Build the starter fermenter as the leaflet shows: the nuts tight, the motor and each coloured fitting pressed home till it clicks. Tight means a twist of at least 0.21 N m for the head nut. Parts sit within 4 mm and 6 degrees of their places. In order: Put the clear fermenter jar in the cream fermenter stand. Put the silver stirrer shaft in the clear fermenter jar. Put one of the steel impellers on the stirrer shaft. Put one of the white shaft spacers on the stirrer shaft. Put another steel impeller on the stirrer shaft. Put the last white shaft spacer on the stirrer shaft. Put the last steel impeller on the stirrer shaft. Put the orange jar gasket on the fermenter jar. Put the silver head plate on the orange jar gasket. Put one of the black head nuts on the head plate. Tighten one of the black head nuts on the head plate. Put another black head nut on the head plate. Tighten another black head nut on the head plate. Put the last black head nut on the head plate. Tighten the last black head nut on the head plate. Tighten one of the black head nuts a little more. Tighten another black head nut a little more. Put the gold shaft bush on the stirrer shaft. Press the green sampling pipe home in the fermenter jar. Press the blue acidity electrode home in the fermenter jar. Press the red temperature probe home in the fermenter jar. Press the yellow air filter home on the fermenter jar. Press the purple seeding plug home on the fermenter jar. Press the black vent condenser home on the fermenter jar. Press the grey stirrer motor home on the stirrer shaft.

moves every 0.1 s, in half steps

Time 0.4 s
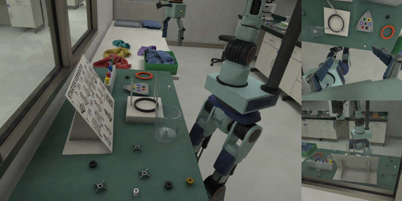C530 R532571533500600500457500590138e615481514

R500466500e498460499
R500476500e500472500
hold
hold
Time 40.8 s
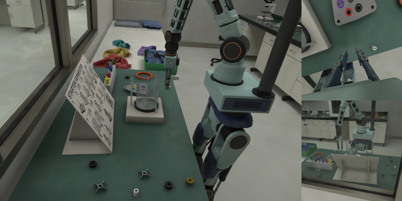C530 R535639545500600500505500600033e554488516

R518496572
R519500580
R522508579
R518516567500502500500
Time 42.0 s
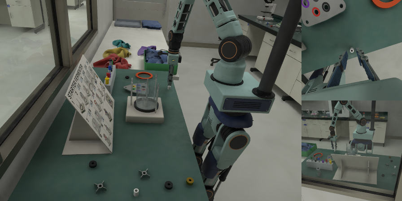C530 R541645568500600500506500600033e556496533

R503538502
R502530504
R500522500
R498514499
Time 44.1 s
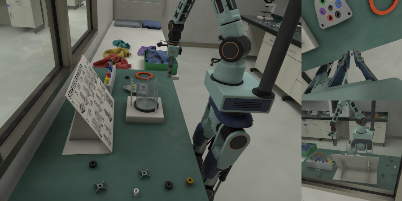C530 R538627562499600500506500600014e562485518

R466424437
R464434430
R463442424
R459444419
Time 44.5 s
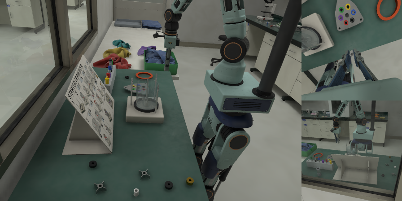C530 R531612547500600500506500600014e571478503

R460448415
R461458413
R461464411
R455466411
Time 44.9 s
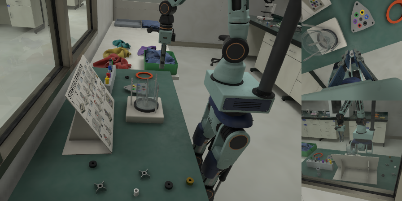C530 R522602528500600501506499600014e579475494

R452466412
R452466412
R455468414
R457476415
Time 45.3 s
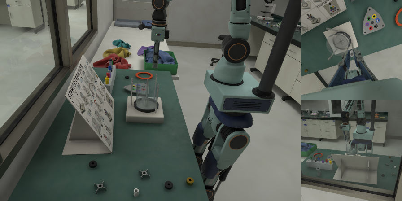C530 R512595509500600501506499600014e581474490

R459484419
R472502443
R485518470
R495516489
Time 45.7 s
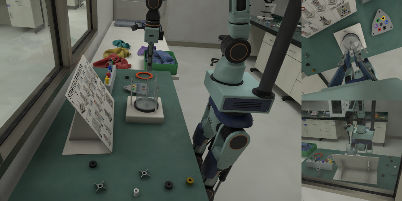C530 R505595497500600500506500600014e577475488

R500506497
hold
hold
hold
hold
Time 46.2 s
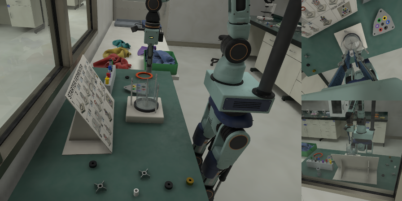C530 R505595496500600500506500600014e576475488

R496520499
R491540499
R493544500
R497536500
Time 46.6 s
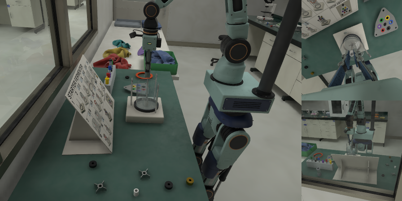C530 R504603496500600500505500600014e571476489

R502540501
R503550502
R503560502
R503566502
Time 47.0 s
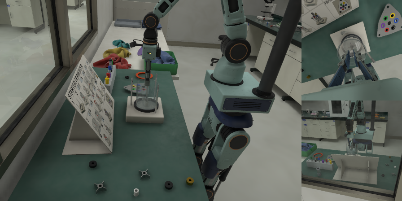C530 R504615497500600500505500600014e564479489

R503568500502500501500
R501564498
R503554500
R502542501
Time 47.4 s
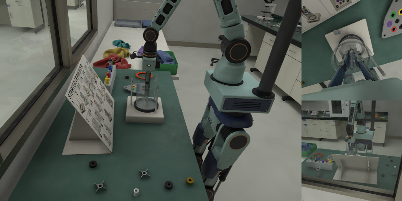C530 R505628497500600500505500600014e553484490

R499528502
R500520500
R500510500
hold
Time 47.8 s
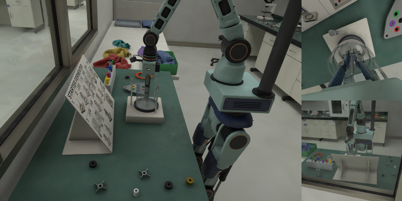C530 R505631497500600500505500600014e549486490

hold
R500502500500500500514
R500502500500500500511
hold
hold
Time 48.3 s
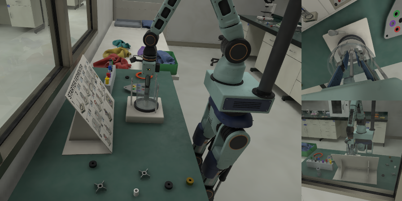C530 R505631497500600500505500600026e549486490

hold
hold
R500476500
R500452500
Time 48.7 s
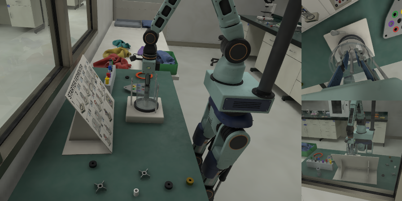C530 R505628497500600500505500600026e551485490

R500436500
R500428497
R500424497
R500426500
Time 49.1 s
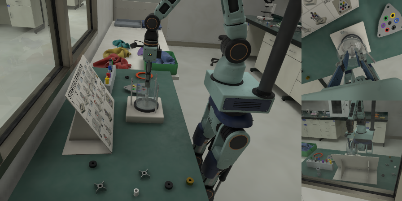C530 R505612496499600500506500600026e564479489

R500428500
R499430494
R502438470500496497500
R504454439498492499520
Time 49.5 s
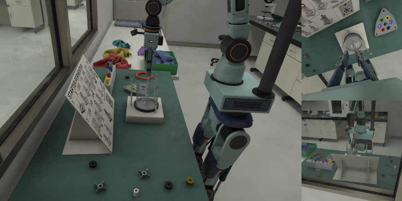C530 R505597492500600500504500600026e574475488

R501492415500492500500
R499524401501494498500
R498540396500494497500
R498544396498492499500
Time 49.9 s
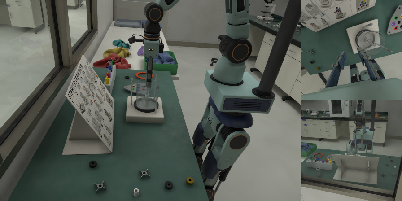C530 R505602470501600501498499600046e572476484

R502544401499492502500
R504542405499492502500
R502542401497492500500
R498542400497492500500
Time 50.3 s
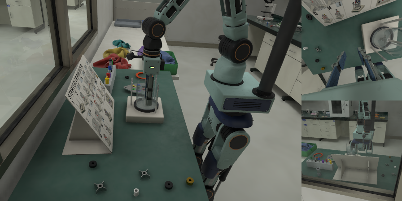C530 R505612449500600501492499600046e563480476

R499542398499492502500
R499542398499492502500
R500540400497492500500
R499540398497492500500
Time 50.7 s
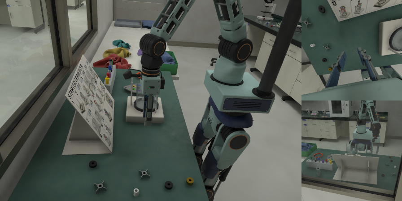C530 R505621427500600500486500599046e553486465

R498542403499492502500
R498542406499494502500
R500538404497494500500
R501538402497492500500
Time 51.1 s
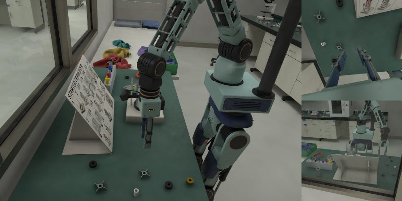C530 R504630405500600500481500598046e547496452

R502544411499492502500
R503550426499494502500
R502548450499496502500
R500540476
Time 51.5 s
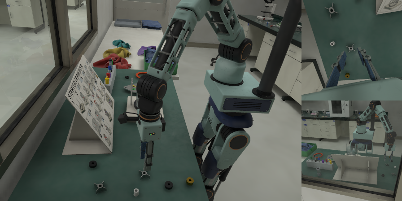C530 R505640391500600501477499597046e543507440

R500524493497498500500
hold
R500500500
R501498498500500500500
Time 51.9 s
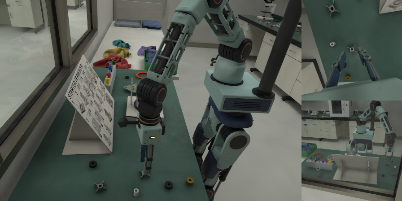C530 R505642391500600500477500597046e542509439

R500500500
R499504502
R498520503
R499538504
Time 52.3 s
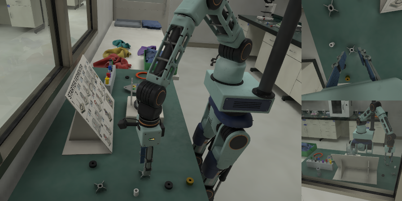C530 R505645391500600500477500597046e542510438

R500540503
R500532500
R501522498
R503518500
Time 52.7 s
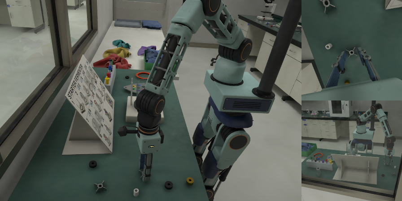C530 R505652391500600500477500597046e540514436

R502510501
hold
hold
R500500500500500500460
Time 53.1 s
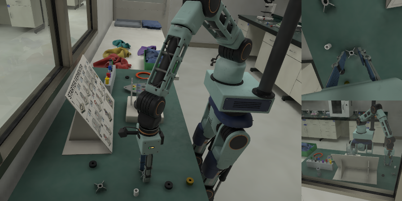C530 R505652391500600500477500597045e539515435

R500500500500500500460
R500500500500500500460
R500500500500500500467
hold
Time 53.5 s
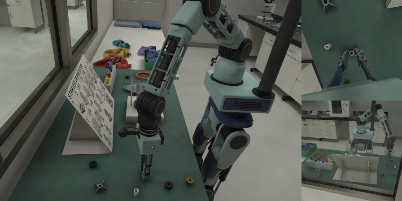C530 R505652391500600500477500597026e539515435

hold
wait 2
R500476503
R500450507500498500500
R499428526500494500500
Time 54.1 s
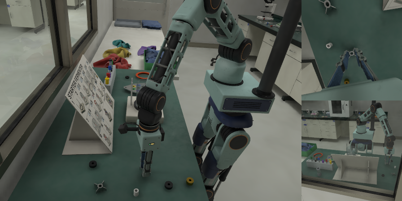C530 R505647392500600500476500597025e541511438

R500424549500488500500
R501428572500486500500
R503442586501484498500
R501452592501484498500
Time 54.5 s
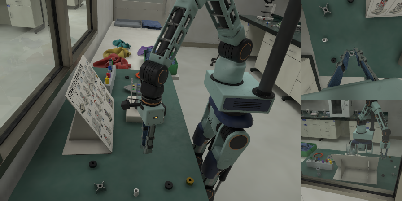C530 R505632406499600499466500594025e545497451

R500456596501486498500
R500458596501486498500
R500460596501484498500
R500460596501484498500
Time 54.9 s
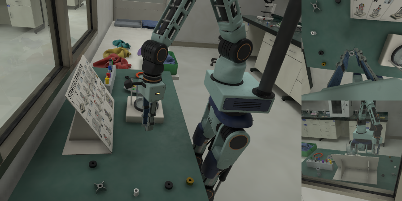C530 R506623427499600499456501590025e551488466

R504458598503486500500
R503456596503486500500
R499458595501484498500
R496458595501486498500
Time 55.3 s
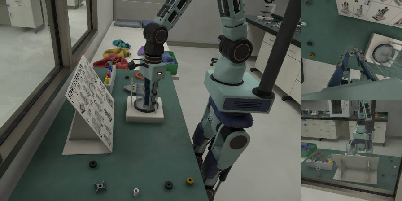C530 R506613448499600499445500584025e560480478

R495458597501486498500
R498456596503484500500
R498454599503484500500
R496456598501486498500
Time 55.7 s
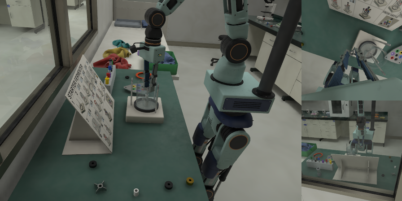C530 R506604470499600500436500577025e571476486

R498458596501486498500
R500464593502486501500
R503468586502486501500
R504484567501490498500
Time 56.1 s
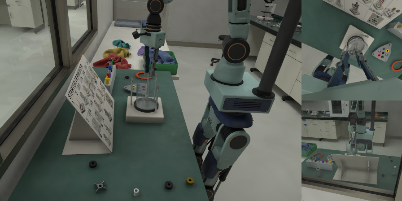C530 R506595490499600499428500570025e578474489

R500500549
R498506523503498500500
hold
hold
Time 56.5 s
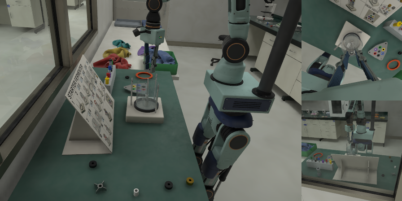C530 R506595497500600500427500568025e577475490

hold
R497518500
R496534499
R497538498
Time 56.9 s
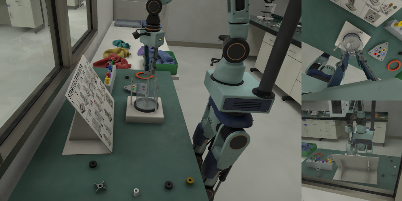C530 R505599497500600500427500568025e575475491

R498532496
R498532499
R497536500
R498548499
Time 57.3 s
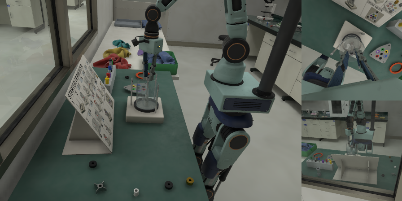C530 R505607496500600500427500568025e569477492

R500556497
R501560498
R502560501
R502550501
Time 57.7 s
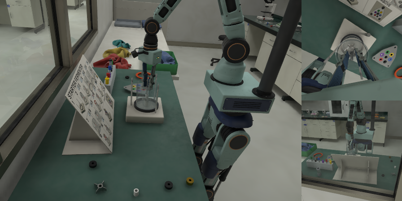C530 R505620496500600500427500568025e559481494

R502534501
R502522501
R500516500
hold
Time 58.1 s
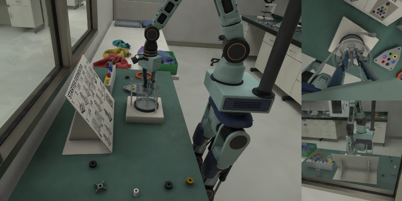C530 R505626496500600500427500568025e555483495

R500502500
hold
hold
R500502500500500500514
R500502500500500500511
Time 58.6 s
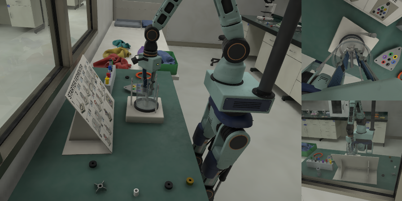C530 R505626496500600500427500568025e555483495

hold
hold
hold
hold
R502476501
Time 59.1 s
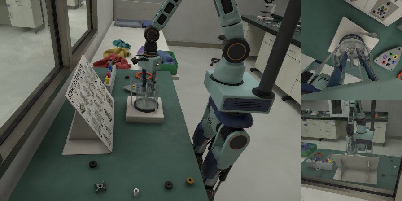C530 R505626496500600500427500568036e554483495

R502452501
R500436500
R498430499
R496426502
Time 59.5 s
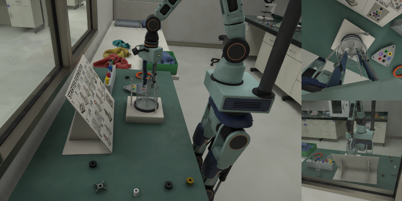C530 R505613496499600500427499568036e565478493

R497430500
R497444473
R497462442498500499503
R494486415498500499503
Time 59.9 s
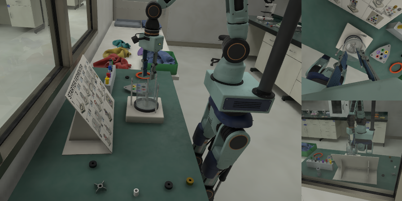C530 R504601490499600500427500568037e573476490

R492510404501500498497
R490526397
R492530394
R496528392
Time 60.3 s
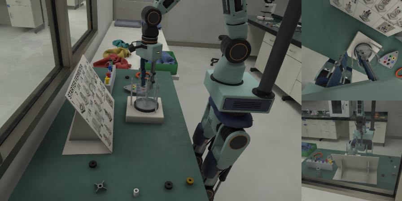C530 R503605468500600501427500568034e567478485

R501526392
R500526400
R501528402
R498526403
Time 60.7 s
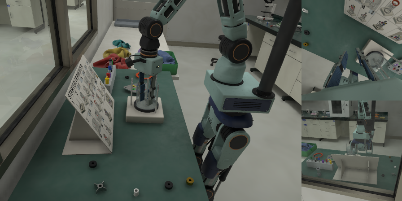C530 R502611446500600501427500568034e558481478

R498526400497500500500
R496524399
R497522397
R497524394
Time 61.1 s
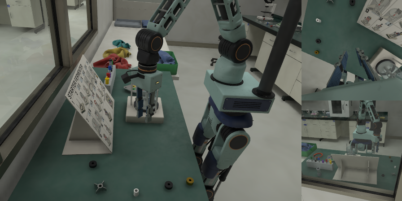C530 R502616424501600501427500568034e550488467

R495528396
R494528395
R491526398
R494524402
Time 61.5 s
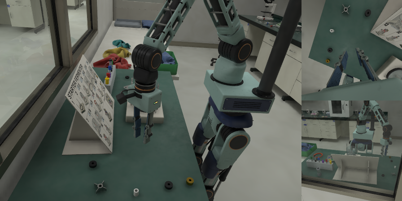C530 R500622401501600501427500568034e544497454

R496526402
R497532404
R498544410
R498560423
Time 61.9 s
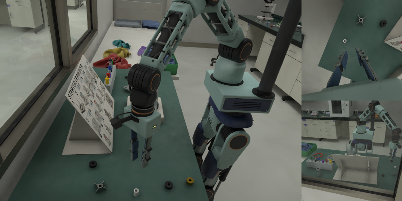C530 R499629380501600501427500568034e540510440

R500568438
R499560463
R496544485
R496522499
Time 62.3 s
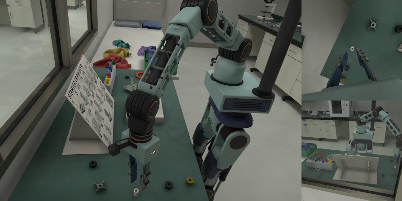C530 R499642371501600501427500568034e538522431

R499506502
hold
hold
R497518500
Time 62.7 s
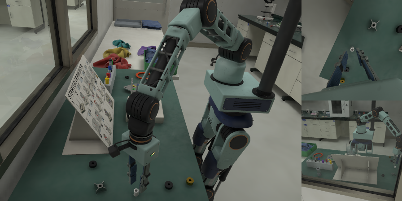C530 R499643371500600500427500568034e537522432

R496536499
R497540500
R500530500
R502524501
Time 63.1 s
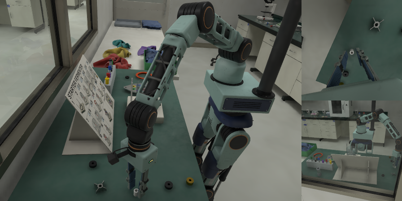C530 R499650371500600500427500568034e536527430

R498516499
R497508500
hold
R502500501500500500466
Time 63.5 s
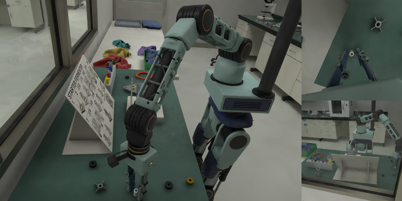C530 R498652371500600500427500568034e536528429

hold
hold
hold
hold
